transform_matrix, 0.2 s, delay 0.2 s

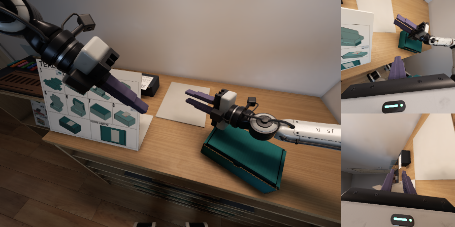R 540 -74 153, 70 69 -19, -17 -10 -98, 28. L 387 75 248, 0 -63 -78, -23 -76 61, 0. Base. Head 0 49. Camera 148 0 497, 66 0 -75, 0 -100 0
right matrix: 0.692 -0.166 0.702 0.540 -0.721 -0.105 0.685 -0.074 -0.040 -0.981 -0.192 0.153; gripper: 0.028
left matrix: 0.974 -0.225 -0.002 0.387 -0.176 -0.758 -0.628 0.075 0.140 0.612 -0.778 0.248; gripper: 0.000
base: 0.000 0.000 0.000
head: 0.001 0.849

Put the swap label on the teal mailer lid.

right matrix: 0.677 -0.152 0.720 0.599 -0.736 -0.122 0.666 0.013 -0.013 -0.981 -0.194 0.143
left matrix: 0.974 -0.225 -0.002 0.388 -0.177 -0.757 -0.629 0.075 0.140 0.613 -0.777 0.248
